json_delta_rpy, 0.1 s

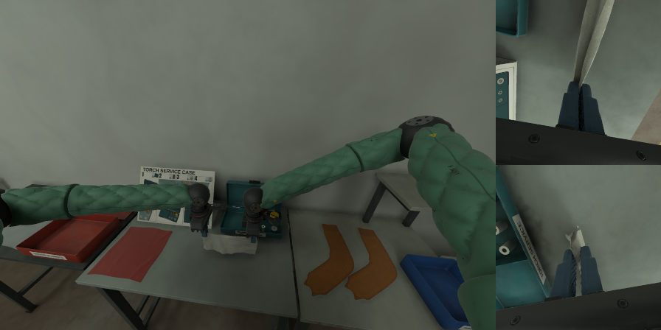R 598 -46 122, 0 1 -100, -99 17 0, 8. L 632 158 121, 0 0 -100, -99 17 0, 3. Camera 156 -2 721, 87 -4 -49, -5 -100 0

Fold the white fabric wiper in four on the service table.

{"right": {"position": {"x": 0.5, "y": -0.2, "z": 1.3}, "rotation": {"roll": 0.0, "pitch": -0.4, "yaw": -0.5}, "grip": 0.06}, "left": {"position": {"x": 0.4, "y": -0.1, "z": 0.4}, "grip": 0.00}}
